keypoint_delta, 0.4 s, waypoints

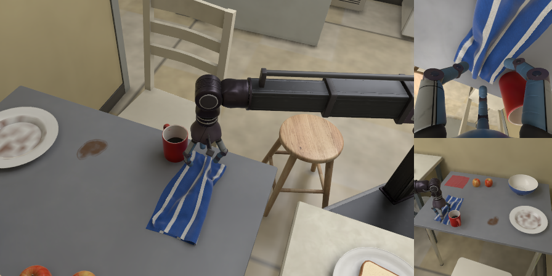R 33 840 704, 0 100 0, -92 0 39, 68, tips 0 -38 147, 44 25 147, -32 19 147. Camera 897, 4 73 68, 100 -5 0

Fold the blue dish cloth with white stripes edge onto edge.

R500538500i500500500m500500500
